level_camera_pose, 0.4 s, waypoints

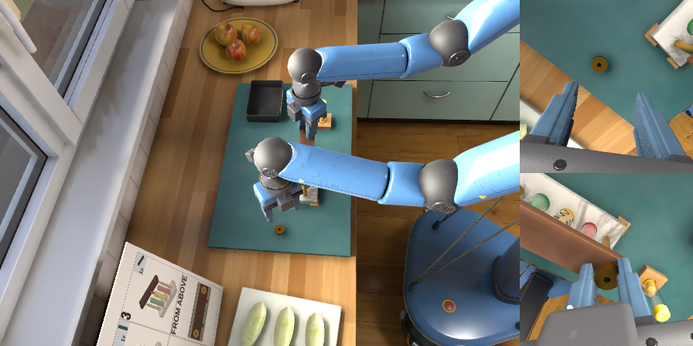R 19 924 696, 0 100 0, -58 0 81, 24. L -54 933 472, 0 100 0, 90 0 43, 56. Camera 1066, -9 85 52, 99 11 0
R505731424500600500442500581024 L487733368500600500590500543056

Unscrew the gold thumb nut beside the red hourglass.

R505731424501600500403501522000
